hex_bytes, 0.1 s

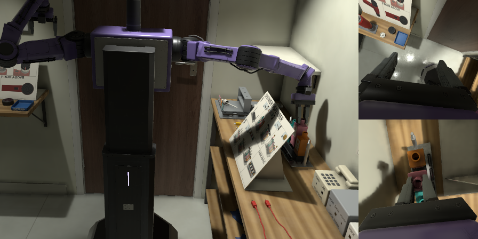R 587 657 1503, 1 94 -35, -100 -1 -6, 23. L -632 378 1788, -15 90 41, 98 7 21, 94. Base. Camera 828, 2 41 91, 100 -5 0

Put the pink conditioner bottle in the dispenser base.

7EA80F8088107FC828FEC800800800800800800000800800800
